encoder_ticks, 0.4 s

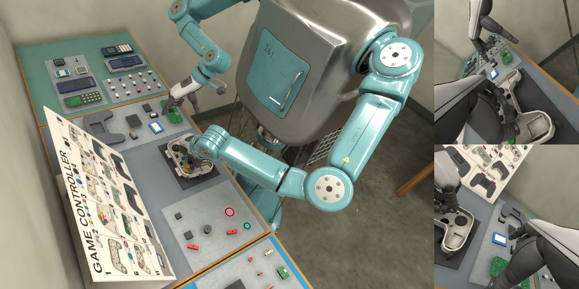R joints 41 42 -83 133 5 -102 100, 329 -161 69, 0 1 -100, 95 -31 0, 72, tips 15 -12 123, 15 105 124, 6 44 74. L joints 50 27 -76 95 65 -53 -24, 380 12 30, -2 3 -100, -11 99 3, 8, tips 18 -30 107, 18 -62 108, 6 -43 70. Torso joints 409. Base. Camera 687 462 756, -44 -49 -76, -84 52 15
2513,2528,1099,3566,2108,888,3187,72,15,-12,123,15,105,124,6,44,74,2612,2354,1184,3131,2792,1446,1776,8,18,-30,107,18,-62,108,6,-43,70,409,0,0,2048

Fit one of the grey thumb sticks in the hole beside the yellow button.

2513,2528,1099,3566,2108,888,3187,72,15,-12,123,15,106,124,6,44,74,2615,2355,1185,3136,2792,1440,1781,5,17,-32,106,18,-60,108,6,-43,70,409,0,0,2048
